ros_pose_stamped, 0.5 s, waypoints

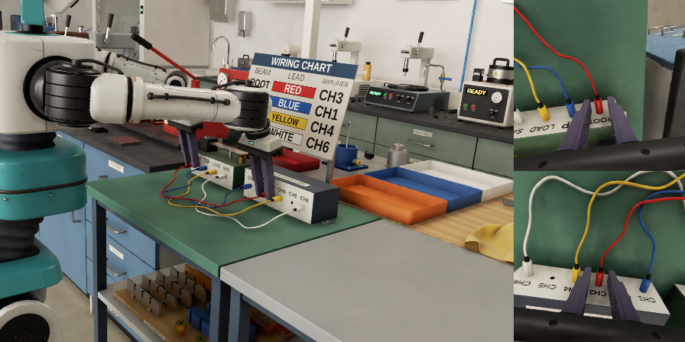R 618 -119 46, 24 0 -97, 2 100 0, 30. L 626 232 47, 25 0 -97, 1 100 0, 30. Base. Camera -318 -1102 471, 65 71 -26, 75 -66 6
right_pose: {position: {x: 0.6177, y: -0.1190, z: 0.0462}, orientation: {x: 0.008, y: 0.992, z: 0.000, w: 0.122}}
right_gripper: {position: 0.0297}
left_pose: {position: {x: 0.6261, y: 0.2317, z: 0.0472}, orientation: {x: 0.007, y: 0.992, z: 0.000, w: 0.124}}
left_gripper: {position: 0.0297}
base: {forward: 0.0000, left: 0.0000, turn_left: 0.000}

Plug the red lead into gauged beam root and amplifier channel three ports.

right_pose: {position: {x: 0.6112, y: -0.1204, z: 0.0676}, orientation: {x: 0.007, y: 0.993, z: 0.000, w: 0.122}}
left_pose: {position: {x: 0.6184, y: 0.2308, z: 0.0697}, orientation: {x: 0.007, y: 0.992, z: 0.000, w: 0.123}}
base: {forward: 0.0001, left: 0.0000, turn_left: 0.000}
